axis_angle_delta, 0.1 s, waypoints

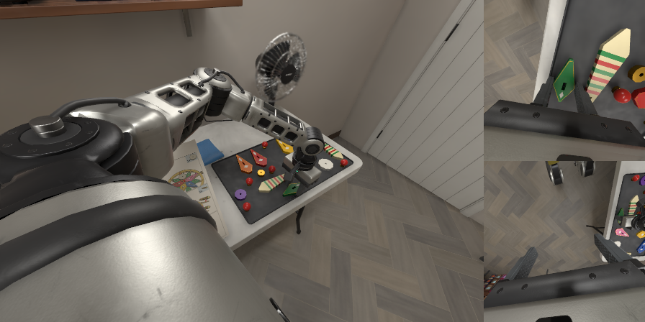R 384 -121 1139, 0 0 -100, 0 100 0, 110. L 471 210 763, 0 0 -100, 11 99 0, 41. Base. Head 49 46. Camera 93 61 1269, 46 52 -72, 75 -66 0

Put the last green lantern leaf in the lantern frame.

right position: 0.0 0.0 0.0
left position: 0.0 0.0 0.1; gripper: 3.1
base: 0.0 0.0 0.0
head: -0.1 0.0
